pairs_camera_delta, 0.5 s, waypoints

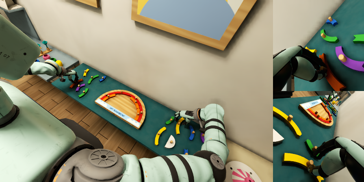R 254 176 750, -8 65 76, -80 -50 34, 27, tips 13 20 105, 20 59 106, 5 59 105. L -435 -70 912, -8 65 76, -53 62 -58, 5, tips 13 -30 105, 20 -50 106, 6 -45 106. Base. Camera 707, 8 -65 -76

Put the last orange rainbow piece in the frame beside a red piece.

R: position x=+0 y=+0 z=+0 grip=+1 thumb thumb_x=+0 thumb_y=+0 thumb_z=+0 index index_x=-1 index_y=+0 index_z=+0 middle middle_x=+0 middle_y=+0 middle_z=+0 | L: position x=+18 y=-17 z=-28 rotation rx=-0.2 ry=+1.9 rz=+2.3 grip=-5 thumb thumb_x=+0 thumb_y=-9 thumb_z=-3 index index_x=-1 index_y=+4 index_z=-1 middle middle_x=+0 middle_y=+4 middle_z=-2 | base forward=+0 left=+0 turn_left=+0.0
